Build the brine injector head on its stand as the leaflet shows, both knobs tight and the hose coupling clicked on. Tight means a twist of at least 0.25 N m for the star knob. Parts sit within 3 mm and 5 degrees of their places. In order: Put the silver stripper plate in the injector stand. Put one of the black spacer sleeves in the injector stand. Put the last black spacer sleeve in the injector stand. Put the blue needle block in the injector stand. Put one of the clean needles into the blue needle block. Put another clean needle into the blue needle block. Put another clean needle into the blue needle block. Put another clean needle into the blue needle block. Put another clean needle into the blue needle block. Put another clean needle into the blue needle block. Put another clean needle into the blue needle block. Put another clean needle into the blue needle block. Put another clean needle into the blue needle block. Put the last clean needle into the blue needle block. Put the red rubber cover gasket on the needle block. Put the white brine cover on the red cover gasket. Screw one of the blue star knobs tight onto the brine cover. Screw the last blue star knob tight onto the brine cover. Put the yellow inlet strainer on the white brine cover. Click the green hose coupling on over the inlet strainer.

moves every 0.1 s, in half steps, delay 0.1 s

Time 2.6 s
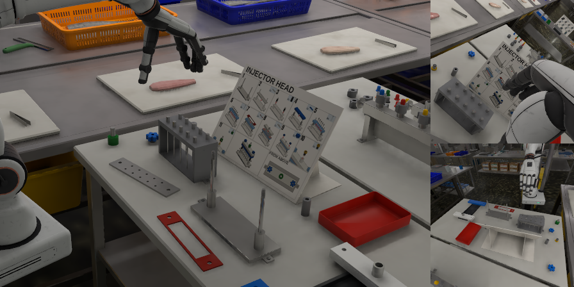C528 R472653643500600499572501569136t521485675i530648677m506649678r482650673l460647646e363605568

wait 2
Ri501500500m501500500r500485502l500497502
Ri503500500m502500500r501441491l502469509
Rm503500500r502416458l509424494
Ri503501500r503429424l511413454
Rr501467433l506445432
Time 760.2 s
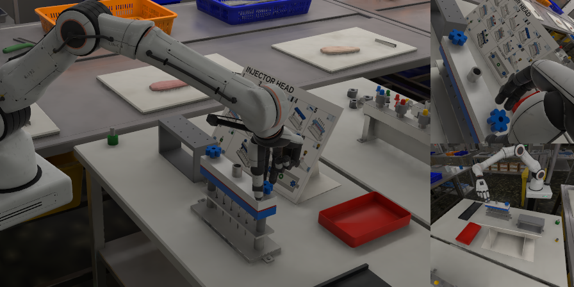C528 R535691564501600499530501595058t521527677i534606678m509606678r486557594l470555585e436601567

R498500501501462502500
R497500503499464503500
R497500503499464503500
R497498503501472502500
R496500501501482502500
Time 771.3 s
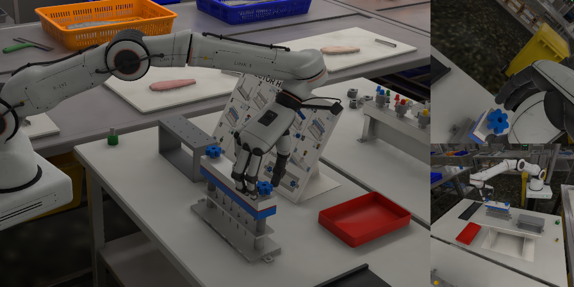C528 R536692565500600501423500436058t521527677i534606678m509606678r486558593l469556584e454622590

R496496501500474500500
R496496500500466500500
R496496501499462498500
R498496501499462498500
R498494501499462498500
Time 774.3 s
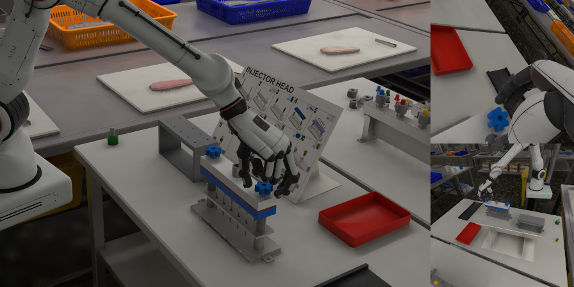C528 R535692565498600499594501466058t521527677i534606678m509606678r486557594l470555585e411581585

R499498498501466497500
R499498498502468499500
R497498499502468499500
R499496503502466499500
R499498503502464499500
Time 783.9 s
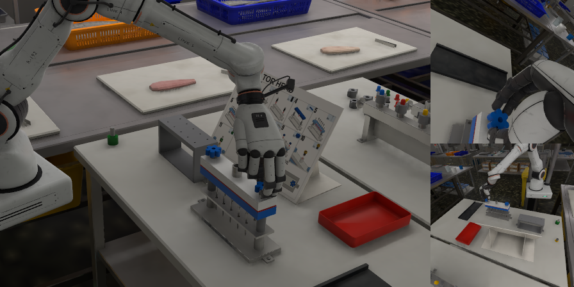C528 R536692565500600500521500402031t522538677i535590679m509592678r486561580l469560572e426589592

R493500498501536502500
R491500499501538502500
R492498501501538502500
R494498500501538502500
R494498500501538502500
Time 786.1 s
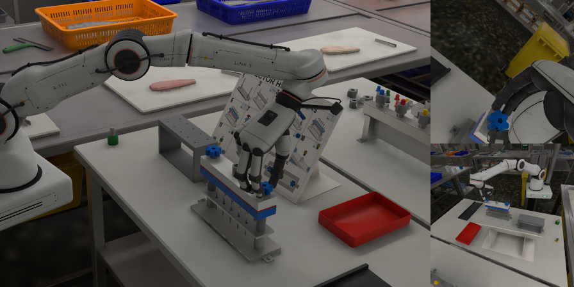C528 R536692565500600500422500437033t521536677i535589678m509591678r486561580l469560572e454622590

Rt500499500i500502500m500503500
Rt499498500i500503500m500503500
Rt499493499i500512499m500508500r500499502l500499502
Rt500488499i499515499m500512500r500500505l501497507
Rt500491500i499512500r500498506l501498505
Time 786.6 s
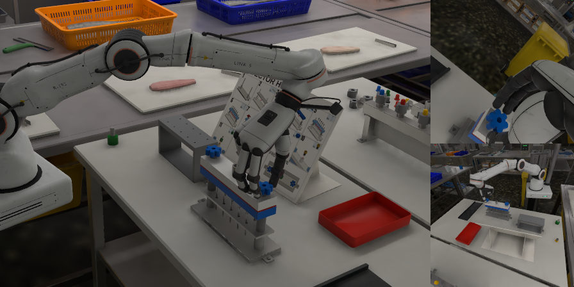C528 R536692565500600501422500437046t521530676i535598678m509598678r486561581l469559573e454622590

Rt501498500r500495506l501498508
Rt500503500r500497507l501499506
Rr500499507l501499506
Rl500500502
Rr500500503l500500501
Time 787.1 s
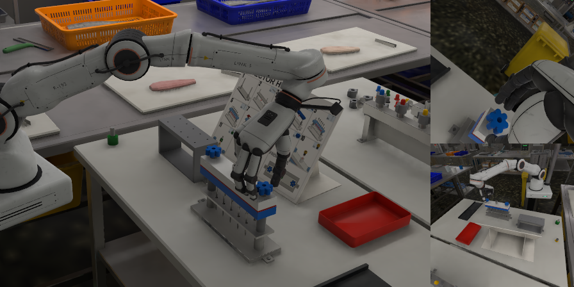C528 R536692565500600501423500437058t521527676i534606678m509606678r486557592l470556584e454622590

hold
hold
R496496501500494500500
R498496501500486500500i500499500
R499498503500474500500
R498498501500466500500
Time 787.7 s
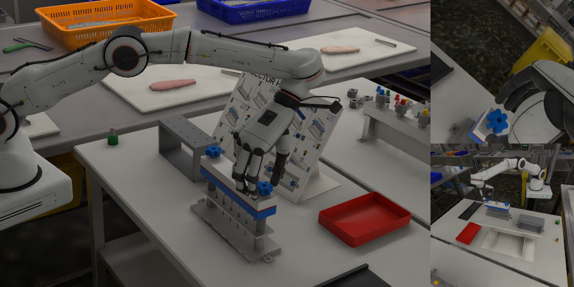C528 R536692565499600501428500431058t521527676i534606678m509606678r486557594l469556584e453620590

R496496501499464498500
R498494501499462498500
R498494501499462498500
R496496501499464498500
R496496501500464500500
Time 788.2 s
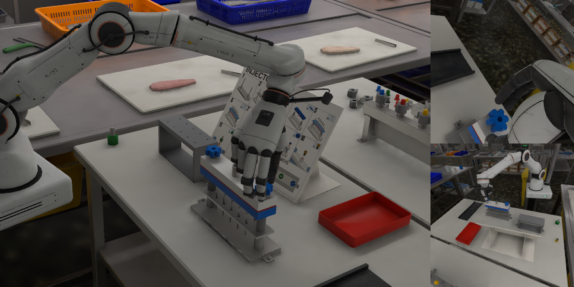C528 R536692566499600501456501410057t521527676i534606678m509606678r486557594l469556584e445607592

R497496499500462500500
R497496499499462498500
R496494500499462498500
R496494501499464498500
R498496501499464498500
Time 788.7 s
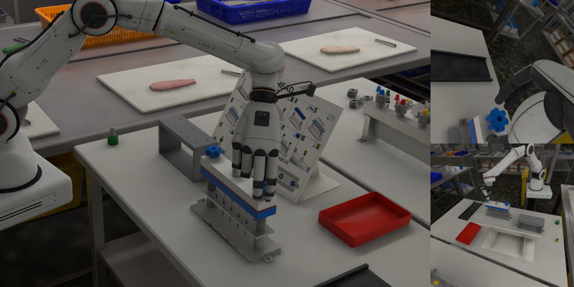C528 R535692566499600501491500400057t521527676i534606678m509606678r486557594l469556584e436597593

R497498499499464498500
R496498500500462500500
R496496500502462499500
R497496499501464497500
R497496497499464498500
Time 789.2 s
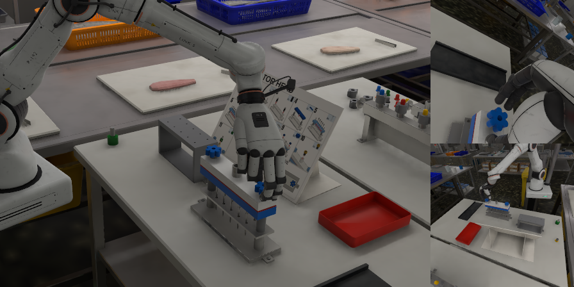C528 R535692566498600501527501404057t521527676i534606678m509606678r486557594l469556584e427589592

R497496499499462498500
R498496501501464497500
R497498499502464499500
R497498499500464500500
R498496501499464498500
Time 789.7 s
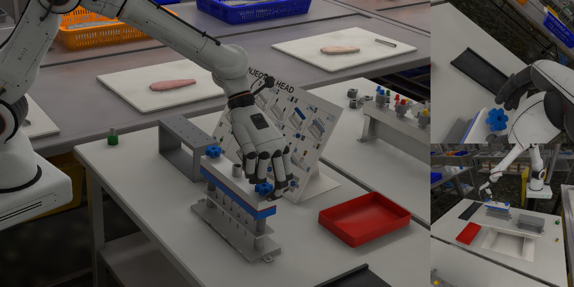C528 R535692565498600500559501420057t521527676i534606678m509606678r486557594l469556584e419584589

R498496501501462497500
R497496499502462499500
R497498499502464499500
R497498499501464497500
R500498500501464497500
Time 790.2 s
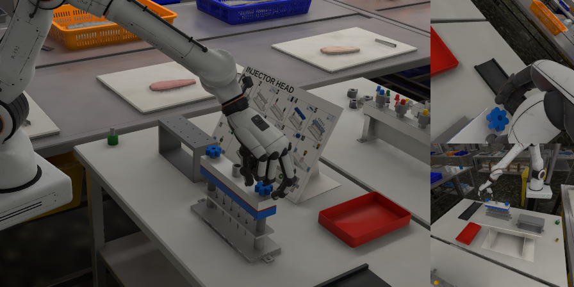C528 R535692565498600500584501446057t521527676i534606678m509606678r486557594l469556584e413581587

R498498501502464499500
R497498499502464499500
R497496499502466499500
R497498499502466499500
R498498501502468499500
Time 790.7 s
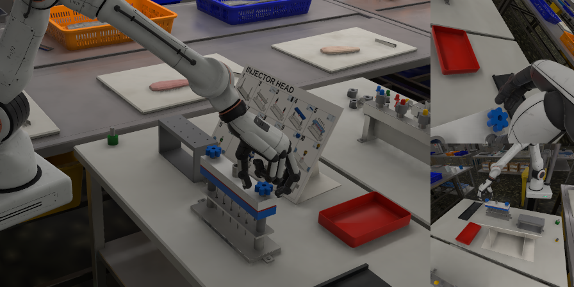C528 R535692565499600499597501478057t521527676i534606678m509606678r486557594l469556584e411581584

R500498500502468499500
R500496500502466499500
R498498501502464499500
R499498503502462499500
R499498503502462499500
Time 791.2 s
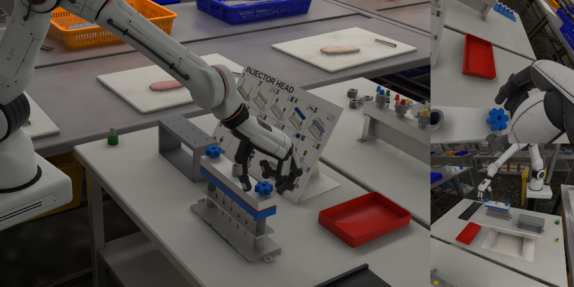C528 R535692565499600498599501510057t521527676i534606678m509606678r486557594l469556584e413582580

R499498503504462500500
R498500501504462500500
R498498501503462501500
R499498503503462501500
R499498503503462501500
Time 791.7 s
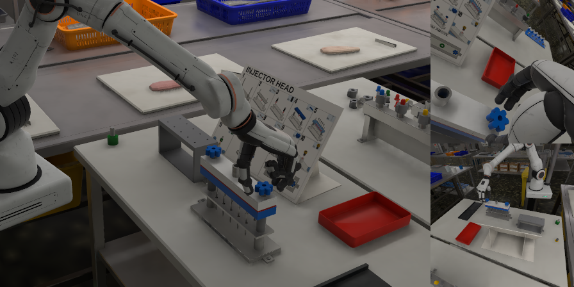C528 R535692564500600498589501545057t521527676i534606678m509606678r486557594l469556584e418585576

R496500501503464501500
R496498501503464501500
R497498503503462501500
R497498503503462501500
R499498503503462501500
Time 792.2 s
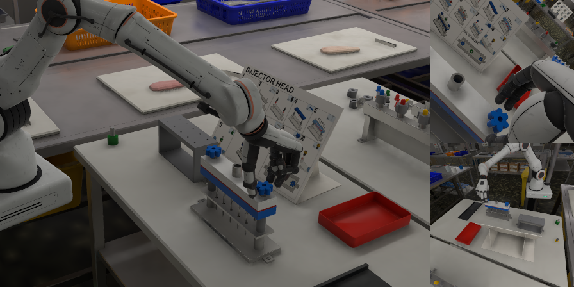C528 R535692564501600498567501574057t521527676i534606678m509606678r486557594l469556584e425590571

R498498501501464502500
R496500501501464502500
R496498501501462502500
R498498501501462502500
R498498501501462502500
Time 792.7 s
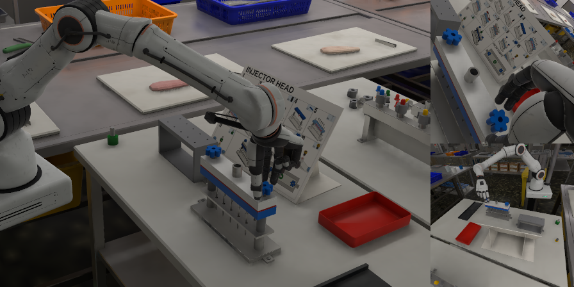C528 R535691564501600498537501593057t521527676i534606678m509606678r486557594l469556584e433598568

R498500501501464502500
R498500501501464502500
R498500501501462502500
R497500503501462504500
R497500503501468504500
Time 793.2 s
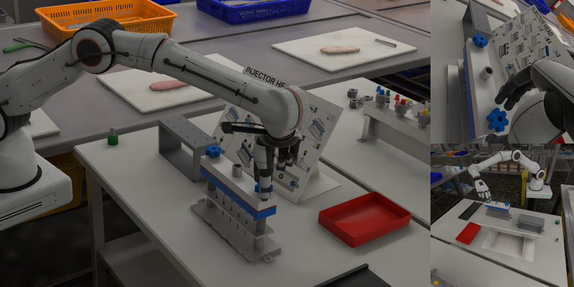C528 R536692564502600499502501600057t521527676i534606678m509606678r486557594l469556584e442609566

R497498503499476503500
R496498501499486503500
hold
hold
R498498501500500500500
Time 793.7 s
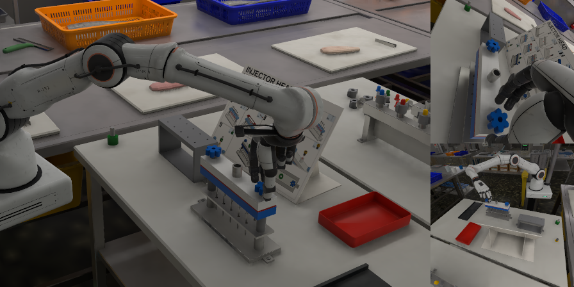C528 R536692564501600499486501599057t521527676i534606678m509606678r486557594l469556584e448617565

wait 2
R497498503
Rt500504500i500494500m500496500
hold
Ri500494500m500496500
Rt500503500i500494500m500496500
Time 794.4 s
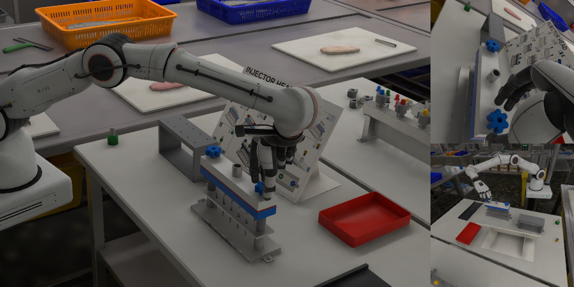C528 R536692565501600499486501599051t521530676i534601678m509603678r486557594l469556584e448617566

Rt500503500i500494500m500496500
Rt500503500i500494500m500496500
Rt500503500i500494500m500496500
Rt500504500i500494500m500496500
Ri500494499m500496500
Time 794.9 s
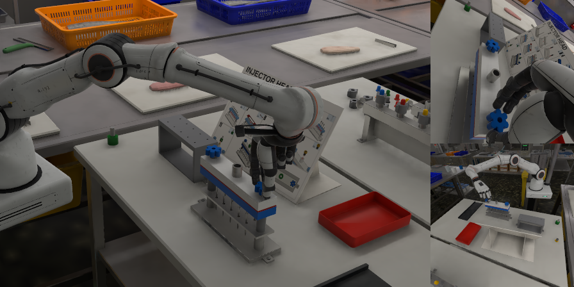C528 R536692565501600499486501599040t521534676i534592678m509597678r486557594l469556584e448617566

Rt500504500i499500499m500496500
Rt500499500m500496500
Ri499500500m500496500
Rt500502500i500499500m501500500
Rt500509499i500496499m500498499r500500498l501500499
Rt501510499m500497499r500500496l501501496
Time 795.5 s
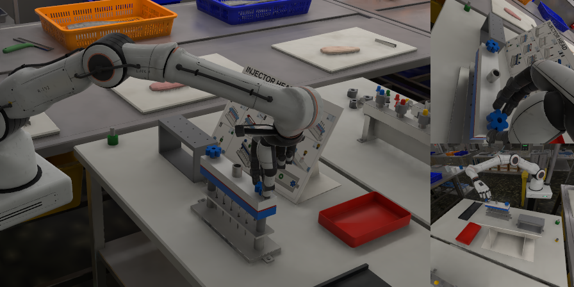C528 R536692565501600499486501599036t521535677i534592678m509592678r486557594l469556584e448617566

R498498501500504500500t501511498i499495499m499495498r500500496
R496498501500510500500r500500496l501501496
R496498501500518500500t501511498i499493499m500494498r500500496l501501497
R496498501500528500500r500500496l501501497
R498500501500536500500t502513497i499493498m500494498r500501496l500501497
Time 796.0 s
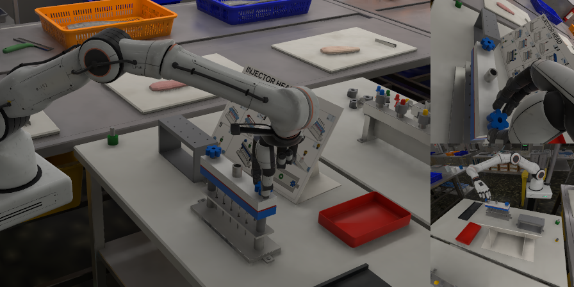C528 R536692565500600499496501600033t521537677i534590678m509591677r486557587l470557579e446614566

R498500501501538497500t502515497i499493498m499493498r500501496l500500497
R497500499501538497500t503516497r500501496l500500497
R496498500499538498500t502516496r499501496l500501497
R497498499499538498500l500501497
R497498499499538498500r499502498
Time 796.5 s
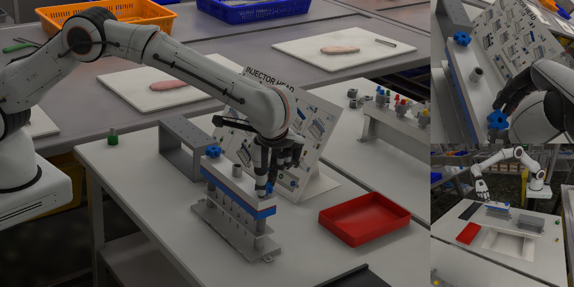C528 R536692565499600499531501595032t520537677i534590678m508591678r486558581l469559574e438603567

R497498499499540498500
R497498499499540498500
R496498500499538498500t503515497i499492498r500502499
R497498499499536498500
R497500499499536498500
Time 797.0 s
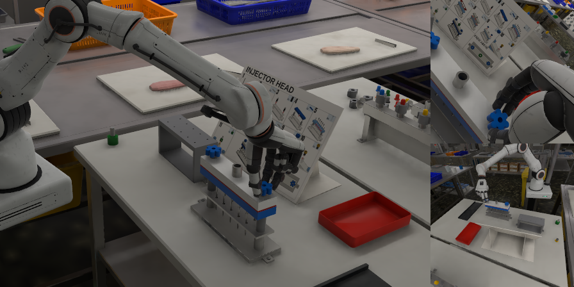C528 R536692565499600500563501578032t520538676i534590678m508591678r486560580l469559572e429594569

R497498499497538499500
R496498500497538499500
R496498500497538499500
R496498500499538498500
R496498500499538498500
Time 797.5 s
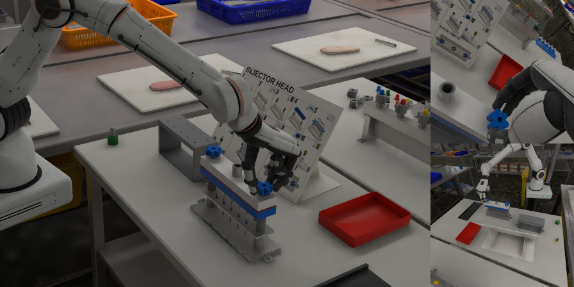C528 R536692565499600500586501550032t521538677i534591678m508591678r486561579l469559572e421587574

R496498500497538499500
R496498500497538499500
R496498500497538499500
R496498500498538501500
R496498501498538501500
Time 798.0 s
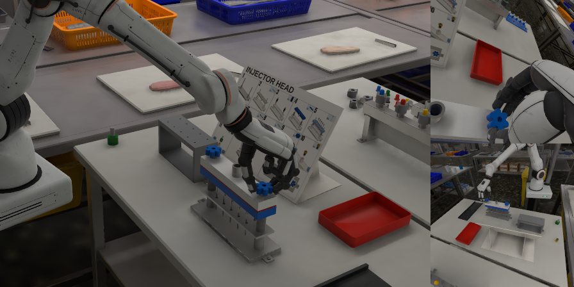C528 R535692565500600500599500516032t522538677i534591678m508591678r486561579l469559572e415583578

R496498500498536501500
R496498500498534501500
R496498501498532501500
R496498501498532501500
R496498500498534501500
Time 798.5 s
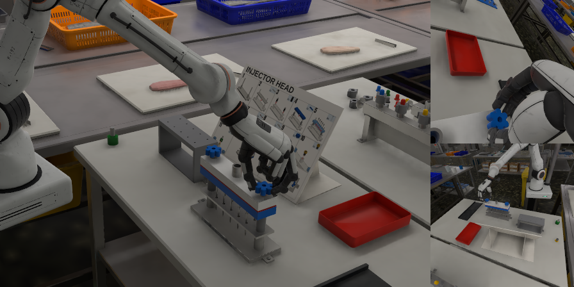C528 R535692565499600501599501483032t521538677i534591678m508591678r486561579l469559572e412581582

R496498500496534501500
R496498500496534501500
R496498500498536501500
R496498500498538501500
R496498500498538501500
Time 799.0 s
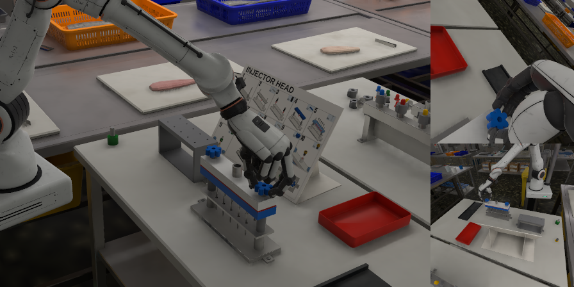C528 R535692565500600501588501452032t522538677i534591678m508591678r486561579l469559572e412581585

R496498500498538501500i498490497m500492497
R496498500498540501500
R496498500499538503500
R496498500499538503500
R496498500498538501500
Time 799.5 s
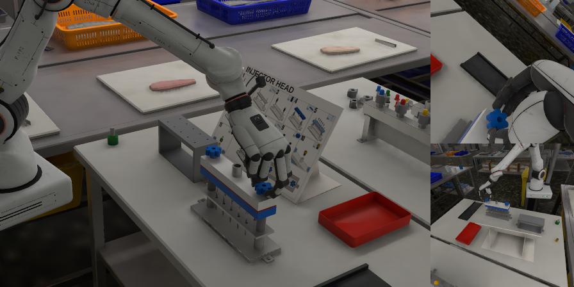C528 R535692565500600501565501424032t522538677i534591678m509591678r486561579l469559572e416583588

R496498501498538501500
R496498500499536503500
R496498500499536503500
R496498500500536500500
R494498500500538500500
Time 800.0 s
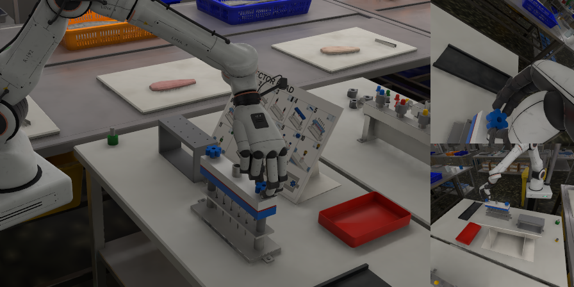C528 R535692565500600500533501406032t522538677i534591678m509591678r486561579l469559572e423587591

R494498500499538503500
R496498501499536503500
R496498501501536502500
R496498500500538500500
R496498500500536500500
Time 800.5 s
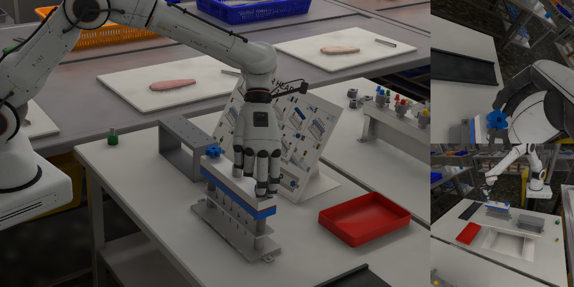C528 R536692565500600501497501400032t522538677i534591678m509591678r486561579l469559572e432594593

R496498500501536502500t500515496i498491497m500494497
R496498500501536502500
R496498500500536500500
R494498500500538500500
R494498500501538502500
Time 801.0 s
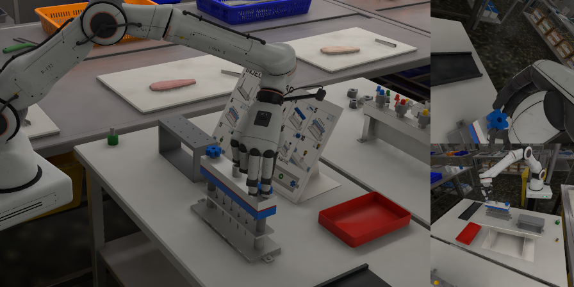C528 R536692565500600501463501407032t522537677i534591678m509591677r486561579l469559572e441602593

R496498500501538502500
R496498501500538500500
R494498502500536500500
R496498501501536502500
R496496500501530502500
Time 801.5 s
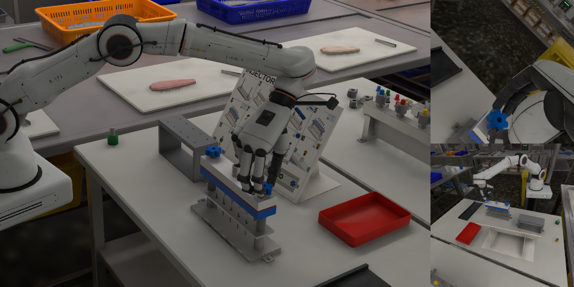C528 R536692565500600501432501427032t522537677i534590678m509591677r486561579l469559572e450614591

R496496500500520500500
R494496500500510500500t501515497m500494499l500501500
Rt500511498i499494499m500496499
hold
R496498501t501513497i499493498m500495498
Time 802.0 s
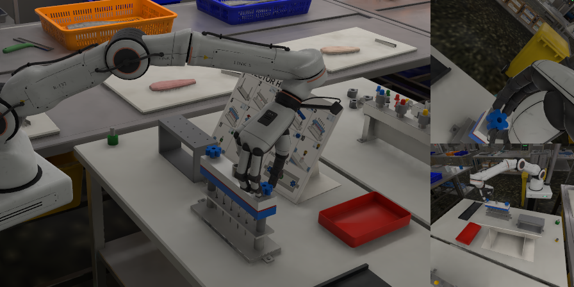C528 R536692565500600501423500436033t521537677i534590678m509591678r486561579l469560572e454621590

R496498501t501515496
R496498501500500500500t501515497
Rt500506499i499497499m500498499
Rt500499500i500500501m499500500
Rt500498500i500501500m500501500
Rt500498500i500502500m500502500
Rt500498500i500502500m500503500
Rt500496500i500504500m500504500
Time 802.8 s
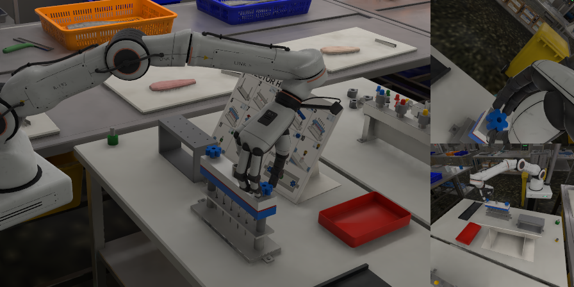C528 R536692565500600501423500436037t521535677i534593678m509593678r486561579l469560572e454622590

Rt500492500i500511500m500510500r500498506l501498505
Rt500492500i500512500m500511500r500498505l500498504
Rt500496500m500509500r500497509l500498506
R496496500r500500506l502496505
Rr500500505l502497505
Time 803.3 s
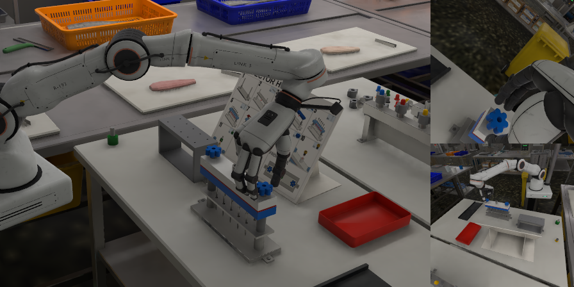C528 R536692565500600501423500436058t521527677i534605679m509605678r486558587l469557578e454622590

Rr500500503l501499505
Rr500500503l500501504
Rr500499502l500500502
Rr500499502l500500501
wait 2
R498498501500496500500r500500501
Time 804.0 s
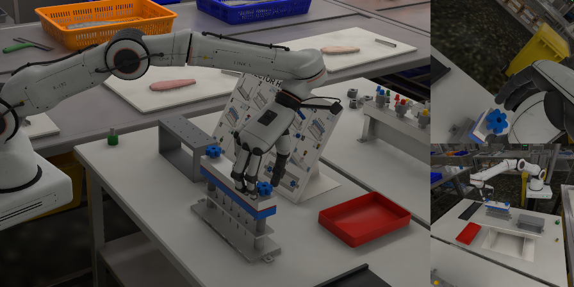C528 R536692565500600501423500436058t521527677i534606679m509606678r486557593l470555584e454622590

R498498501500490500500
R498496501500480500500
R498496501500468500500
R498494501499462498500
R498494501501462497500
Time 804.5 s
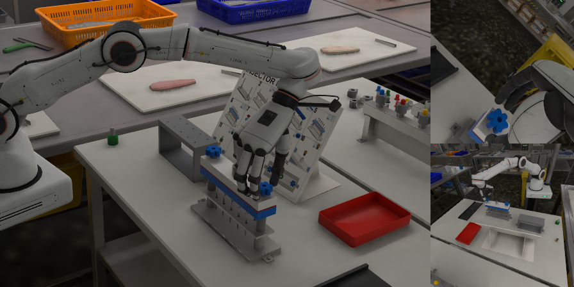C528 R536692565499600501434500425058t521527677i534606679m509606678r486557594l470555584e451616591

R496494501502464499500
R496496500500464500500
R496496501499462498500
R496496501499462498500
R497496499499462498500
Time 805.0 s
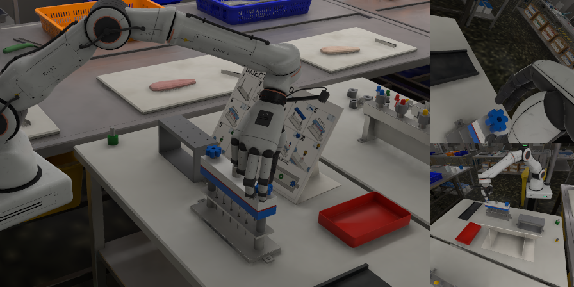C528 R536692566499600501464501407058t521527677i534606679m509606678r486557594l470555584e442604593

R497496499499464498500
R497496499499464498500
R498496501499462498500
R496496501499462498500
R496496500499464498500
